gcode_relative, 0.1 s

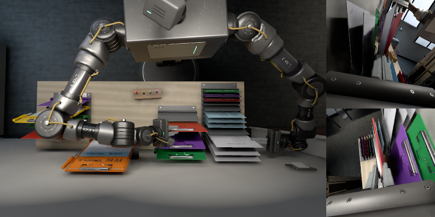R 454 -17 1183, -3 65 -76, 99 -6 -10, 12. L 539 378 1045, -8 -99 -7, -98 6 18, 0. Base. Camera 390 -56 2106, -4 -1 -100, 6 100 -1

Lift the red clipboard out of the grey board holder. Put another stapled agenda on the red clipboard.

T1 G91 G1 X-1.7 Y-0.2 Z24.0 A-0.2 B-1.0 C0.1 S0.2
T2 G91 G1 X-1.8 Y0.5 Z17.0 A0.0 B-1.8 C0.1 S0.3
